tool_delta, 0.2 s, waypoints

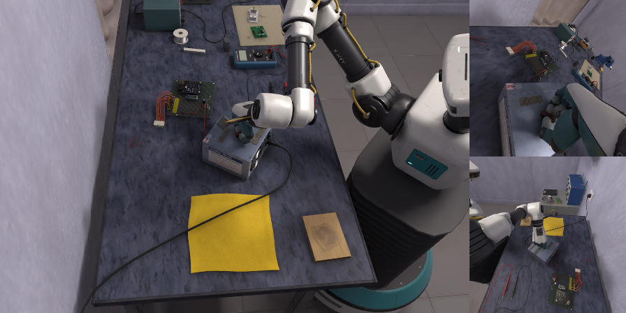R 64 784 663, 0 100 0, -35 0 94, 1, tips 18 34 106, 19 56 108, 6 44 65, -10 41 58, -22 40 53. Camera 869, 5 80 60, 100 -6 0

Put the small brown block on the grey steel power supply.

R498499505500500500499t500503498i501496498m500500500r500500500l501500500
